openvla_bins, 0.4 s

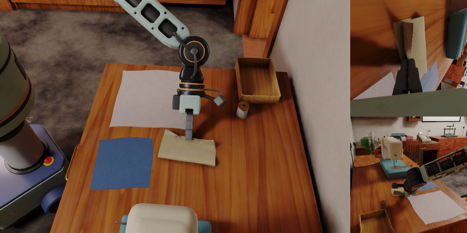R 34 71 742, -5 99 15, -12 14 -98, 2. Camera 633, -1 -61 -79

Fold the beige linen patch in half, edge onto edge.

125 134 116 128 124 123 9
